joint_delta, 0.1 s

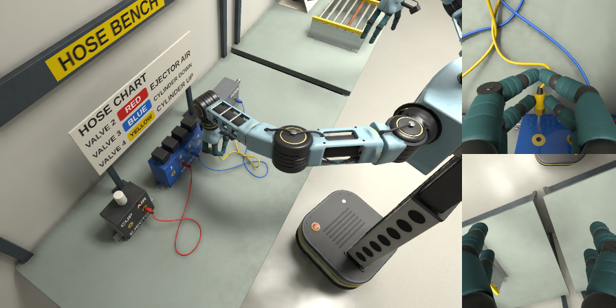R joints 103 47 -69 108 -71 115 157, 405 -177 315, 0 0 -100, 0 100 0, 112, tips 19 -66 131, 19 66 131, -19 66 131, -19 -66 131. L joints 91 63 -103 61 -81 87 107, 490 502 67, -13 -5 -99, -35 94 0, 0, tips 19 5 130, 19 -6 130, -19 -11 130, -19 13 130. Torso joints 707. Base. Camera 0 843 913, 44 -36 -82, -63 -78 1

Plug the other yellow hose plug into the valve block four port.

R500500500499500500499500 L493459503426514522462501t500493497i500512494m500514494r500486495 B500500500
